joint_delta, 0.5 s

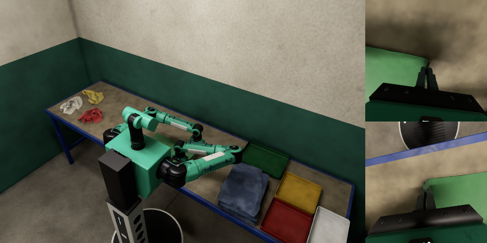R joints 84 29 -105 132 74 -82 105, 357 -78 58, 0 -3 -100, 1 100 -3, 4. L joints 82 6 -95 82 82 -81 -103, 572 -85 57, 0 -2 -100, -1 -100 2, 6. Torso joints 619. Base. Camera -639 -777 1470, 64 44 -63, 56 -83 0

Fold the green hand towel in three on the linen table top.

R535396524448580444539497 L504592534578516520478501 T492 B500500500
